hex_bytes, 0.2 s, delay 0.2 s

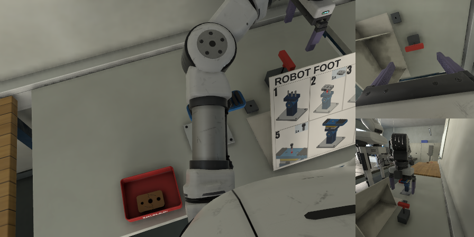R 300 549 586, 0 100 1, -28 0 96, 110. Base. Camera 785, -7 86 50, 100 8 0

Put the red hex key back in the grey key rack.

800800800800800800000800800800
